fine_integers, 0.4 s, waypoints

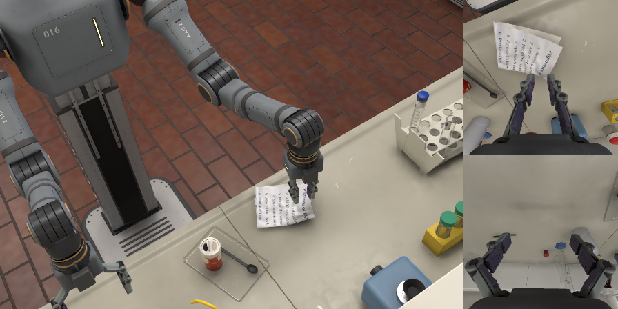R 642 -217 1066, 27 0 -96, 0 100 0, 106. L 616 291 991, 2 1 -100, 27 96 1, 26. Camera 1173 -160 2029, -56 28 -78, 53 84 -8
64220,-21727,106632,0,28656,-59,10596,61638,29141,99050,4280,30915,156,2558

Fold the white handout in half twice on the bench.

64220,-21733,106631,-3,28656,-69,10600,61426,29124,96037,7302,30505,-21,2559
